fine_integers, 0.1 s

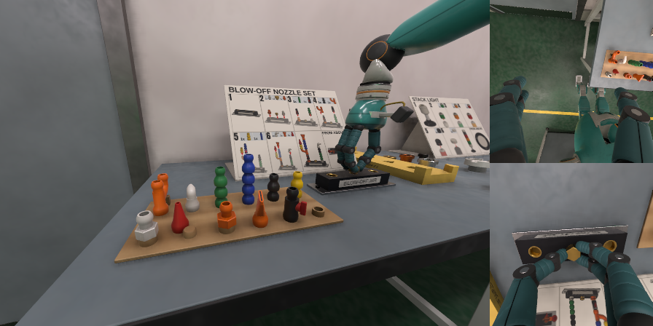R 483 -388 54, 0 5 -100, 3 100 5, 10, tips 0 -13 145, 12 15 146, -12 14 146. L 464 245 337, 0 0 -100, 0 -100 0, 126, tips 0 75 145, 12 -74 147, -12 -74 147. Base. Head -16 15. Camera 189 -25 161, 93 -26 -26, -27 -96 0
48344,-38781,5450,423,31361,828,1013,0,-1305,14485,1151,1454,14625,-1151,1384,14616,46447,24546,33733,-31403,-11,29,12610,0,7515,14544,1151,-7408,14653,-1152,-7408,14653,0,0,0,-2735,2606

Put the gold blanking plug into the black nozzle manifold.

48348,-38765,5413,421,31365,828,46,0,995,13385,1151,-523,13743,-1151,-480,13831,46411,24529,33814,-31406,-12,16,12610,0,7515,14544,1152,-7408,14653,-1152,-7408,14653,-3,16,0,-2734,2602
